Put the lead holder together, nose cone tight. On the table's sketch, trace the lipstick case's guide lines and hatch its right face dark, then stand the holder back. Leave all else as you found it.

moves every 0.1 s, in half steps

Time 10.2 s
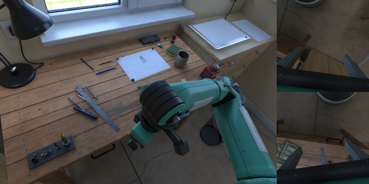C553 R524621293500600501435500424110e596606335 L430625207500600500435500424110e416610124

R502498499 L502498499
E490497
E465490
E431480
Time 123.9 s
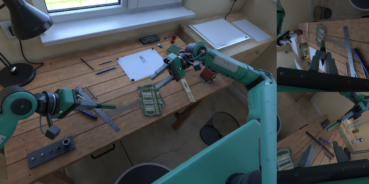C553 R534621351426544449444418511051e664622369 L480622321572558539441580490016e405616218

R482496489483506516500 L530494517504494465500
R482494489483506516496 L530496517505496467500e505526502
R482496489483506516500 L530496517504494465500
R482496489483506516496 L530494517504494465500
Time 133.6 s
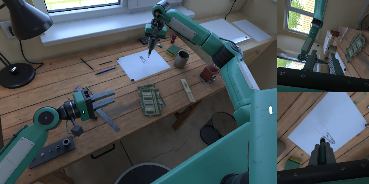C553 R540643438499600500400499502014e617603387 L496620331587500549504600492034e411641222

hold
R501500502502500499500
hold
R501498497
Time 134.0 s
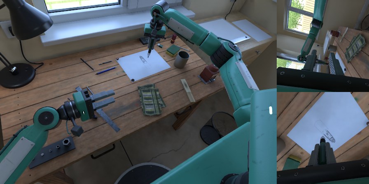C553 R540644439501600501400501502014e616603387 L496620331587500549504600492034e411641222

hold
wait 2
E493499
E471496
E439491
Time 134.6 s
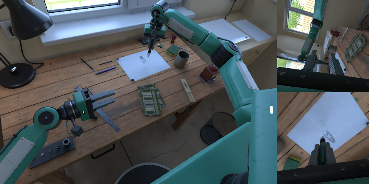C553 R540644439501600501400501502014e616603387 L496620331587500549504600492034e411641222

E405487
E377483
E362481
E362481
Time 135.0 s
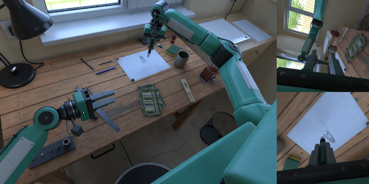C553 R540644439501600501400501502014e616603387 L496620331587500549504600492034e411641222

E377483
E404486
E440491
hold
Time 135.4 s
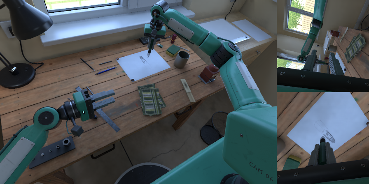C553 R540644439501600501400501502014e616603387 L496620331587500549504600492034e411641222

hold
hold
hold
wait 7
R503500492
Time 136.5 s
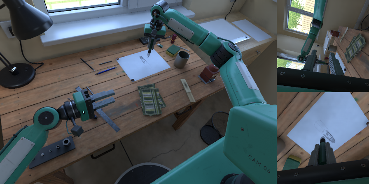C553 R540644439501600501400501502014e616603387 L496620331587500549504600492034e411641222

R506504487
R509508479
R512510475
R512510475
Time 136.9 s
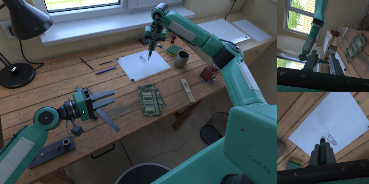C553 R541646435501600501400501502014e620604387 L496620331587500549504600492034e411641222

R510510475
R510510473
R510512471
R510512475
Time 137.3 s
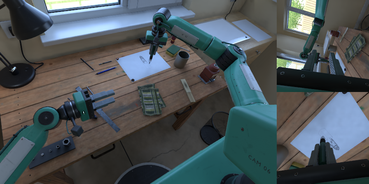C553 R543649430500600501400500502014e624606386 L496620331587500549504600492034e411641222

R510510477
R509506479
R507504483
R503502490
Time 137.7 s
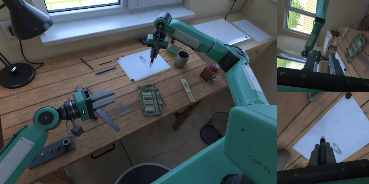C553 R545651426500600501400500502014e628608386 L496620331587500549504600492034e411641222

hold
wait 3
R502498498
R502500498
R502502500
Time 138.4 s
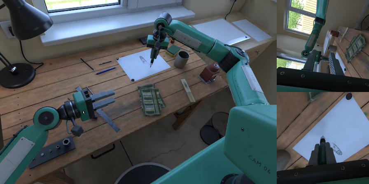C553 R545651426500600501400500502014e628608386 L496620331587500549504600492034e411641222

R502504500
R502504500
hold
R502500498
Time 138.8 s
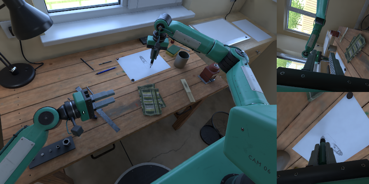C553 R545652426501600500400501502014e628608386 L496620331587500549504600492034e411641222

R502500498
R502500500
hold
hold
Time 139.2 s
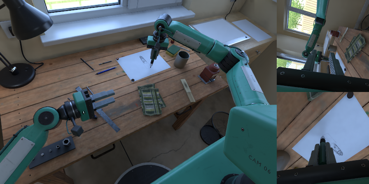C553 R545653426501600501400501502014e628608386 L496620331587500549504600492034e411641222

hold
hold
hold
R500500498
hold
hold
R502498498
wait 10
R500500498
hold
hold
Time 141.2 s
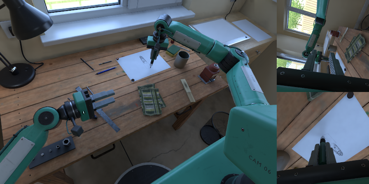C553 R545653426501600501400501502014e628609386 L496620331587500549504600492034e411641222

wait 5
R500500500
R498500502
R498500502
R498500502
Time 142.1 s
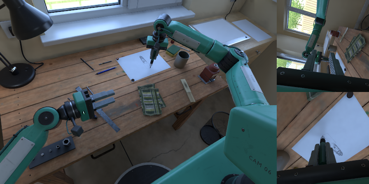C553 R545653426501600500400501502014e627609386 L496620331587500549504600492034e411641222

R498502502
R495502503
R495502503
R497502506
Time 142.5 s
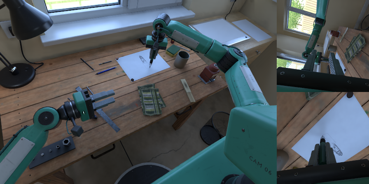C553 R544653427501600500400501502014e626608386 L496620331587500549504600492034e411641222

R497502506
R497502506
R497502506
R497502506
